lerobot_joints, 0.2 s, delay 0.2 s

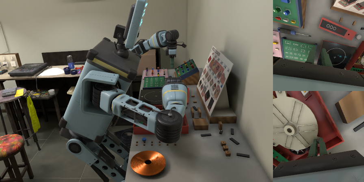R joints 108 38 -79 128 84 -99 19, 387 -129 52, 0 0 -100, 93 -36 0, 8. L joints 128 75 -74 117 103 -110 45, 409 383 196, 0 0 -100, -1 -100 0, 21. Torso joints 360. Base. Camera 324 -1150 673, -11 91 -39, 99 9 -7
{"right_j1.pos": 108.2, "right_j2.pos": 37.7, "right_j3.pos": -79.0, "right_j4.pos": 127.5, "right_j5.pos": 84.3, "right_j6.pos": -98.5, "right_j7.pos": 19.3, "right_grip.pos": 7, "left_j1.pos": 127.5, "left_j2.pos": 74.7, "left_j3.pos": -73.6, "left_j4.pos": 117.0, "left_j5.pos": 103.2, "left_j6.pos": -109.8, "left_j7.pos": 44.5, "left_grip.pos": 19, "t1.pos": 360.1, "forward.pos": 0.0, "left.pos": 0.0, "turn_left.pos": 0.0}

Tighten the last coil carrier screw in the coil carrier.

{"right_j1.pos": 106.4, "right_j2.pos": 37.4, "right_j3.pos": -77.5, "right_j4.pos": 127.3, "right_j5.pos": 83.4, "right_j6.pos": -99.4, "right_j7.pos": 70.6, "right_grip.pos": 0, "left_j1.pos": 127.3, "left_j2.pos": 74.7, "left_j3.pos": -73.7, "left_j4.pos": 117.0, "left_j5.pos": 103.0, "left_j6.pos": -109.6, "left_j7.pos": 44.4, "left_grip.pos": 19, "t1.pos": 361.2, "forward.pos": 0.0, "left.pos": 0.0, "turn_left.pos": 0.0}
